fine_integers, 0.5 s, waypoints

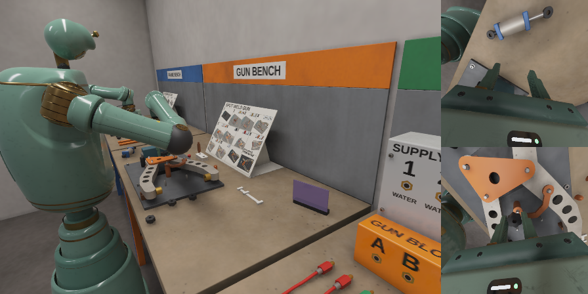R 352 -59 971, 0 0 -100, 97 -23 0, 29. L 309 346 984, 6 -11 -99, 89 46 0, 59. Base. Camera 117 -1027 1287, 44 85 -30, 88 -48 -6
35183,-5933,97101,24564,19536,-66,2862,30892,34563,98374,15700,25876,-955,5895,0,0,0

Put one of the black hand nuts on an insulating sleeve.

31561,4581,97808,18254,25527,81,34,30834,34560,98404,15767,25969,-912,5895,-14,-14,-6
